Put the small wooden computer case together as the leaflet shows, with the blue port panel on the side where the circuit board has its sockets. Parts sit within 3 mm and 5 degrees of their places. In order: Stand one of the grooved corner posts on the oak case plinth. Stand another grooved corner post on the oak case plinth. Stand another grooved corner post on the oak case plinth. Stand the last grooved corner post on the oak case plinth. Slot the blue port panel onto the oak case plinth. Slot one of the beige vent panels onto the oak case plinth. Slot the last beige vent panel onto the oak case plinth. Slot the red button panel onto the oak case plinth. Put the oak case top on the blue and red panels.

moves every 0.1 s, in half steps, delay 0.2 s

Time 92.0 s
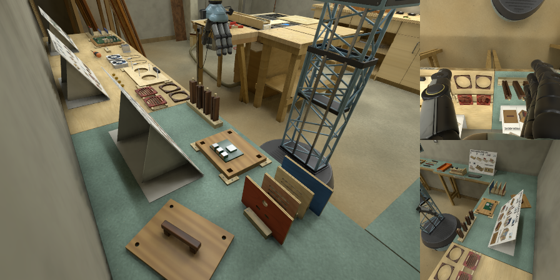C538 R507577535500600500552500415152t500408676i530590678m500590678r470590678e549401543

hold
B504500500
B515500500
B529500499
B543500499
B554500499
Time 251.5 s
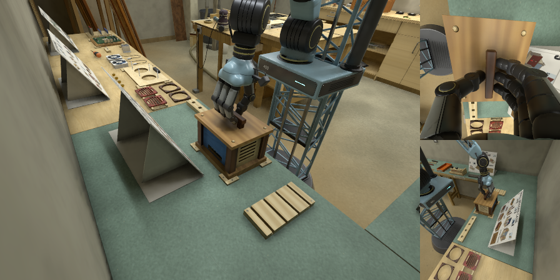C538 R522594407494600496417493445016t500479676i530519678m500519678r470519678e567442479

R500496500t500488500i500512500m500512499r500512500
R500492500t500487500i500512500m500512500r500512500
R500482500t500488500i500511500m500511500r500512500
R500472500t500488500i500511500m500511500r500512500
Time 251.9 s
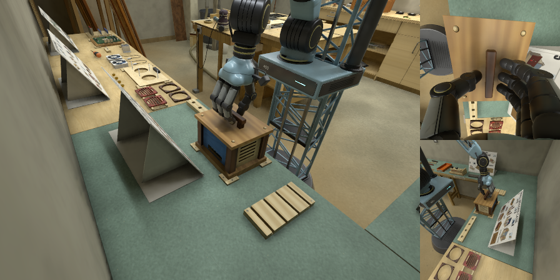C538 R522593406494600496417493444036t500469676i530529678m500529678r470529678e567442479

R500454500t500488500i500511500m500511500r500512500
R500440500m500509500
R502432506m500505500
R506432513
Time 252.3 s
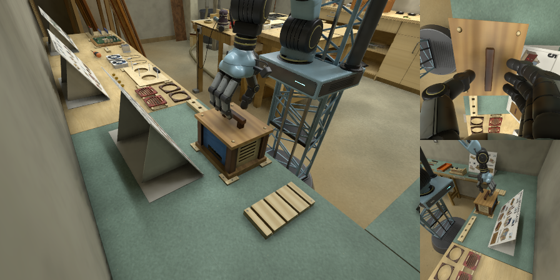C538 R522586406494600496417493445063t500456676i530542678m500542678r470543678e570440482

R507434523
R510438533
R511444540
R513448542
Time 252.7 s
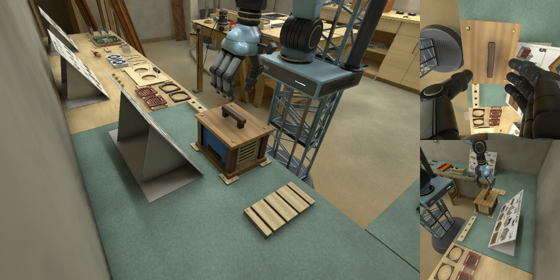C538 R523572410493600496417492444069t500453676i530545678m500545678r470545678e578437490

R514454541
R515460535
R511468528
R506476519
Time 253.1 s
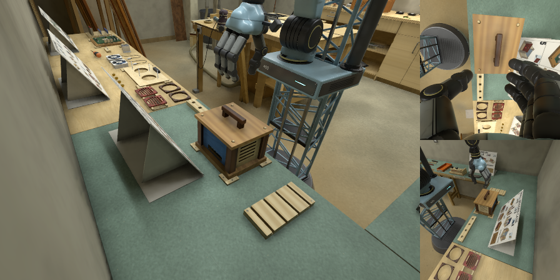C538 R526562418493600496417492445069t500453676i530545678m500545678r470545678e588434500

R502486511
hold
hold
hold
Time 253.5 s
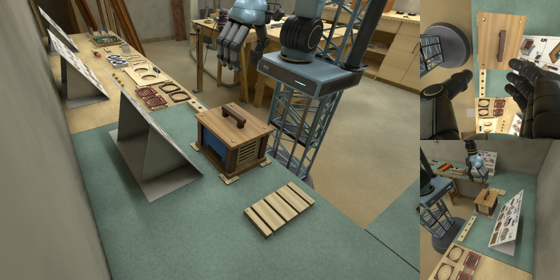C538 R527557422493600496417492444069t500453676i530545678m500545678r470545678e593433505

hold
hold
hold
hold
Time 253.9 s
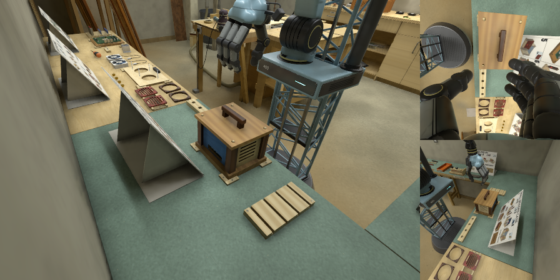C538 R527558422494600496417493444069t500453676i530545678m500545678r470545678e593433505

hold
hold
hold
hold
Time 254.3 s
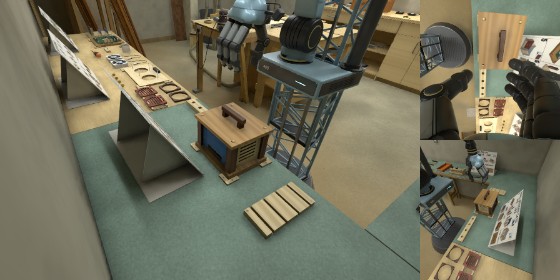C538 R527558422494600496417493444069t500453676i530545678m500545678r470545678e593433505

done
